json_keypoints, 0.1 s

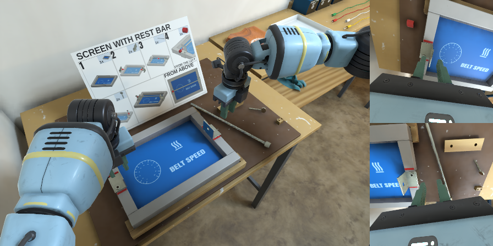R 562 -44 982, 0 0 -100, 18 -98 0, 28. L 558 332 990, 0 0 -100, 0 -100 0, 28. Base. Camera 209 339 1532, 54 -34 -77, -55 -84 -2
{"right": {"points": [561.5, -44.3, 1102.5, 557.8, -20.8, 982.5, 566.4, -67.8, 982.5]}, "left": {"points": [558.4, 331.5, 1109.6, 558.0, 307.7, 989.6, 558.0, 355.6, 989.6]}, "base": [0.0, 0.0, 0.000]}

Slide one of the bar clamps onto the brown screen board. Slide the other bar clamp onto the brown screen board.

{"right": {"points": [562.4, -25.8, 1108.9, 559.2, -2.0, 989.0, 565.6, -49.5, 988.9]}, "left": {"points": [558.0, 331.4, 1109.8, 557.9, 307.7, 989.8, 557.8, 355.6, 989.9]}, "base": [0.0, -0.1, 0.000]}
